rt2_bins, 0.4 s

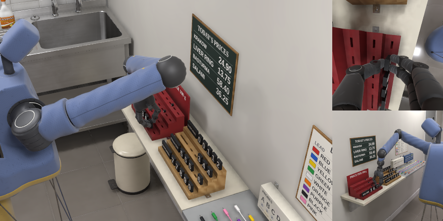R 675 5 68, 24 0 -97, -97 3 -24, 8, tips 0 -16 176, 15 15 177, -15 14 177. Base. Camera -111 -1680 1449, 38 72 -58, 89 -46 1

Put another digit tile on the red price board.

0 126 129 125 126 96 128 255 128 128 128 128 129 128 128 130 129 128 128 128
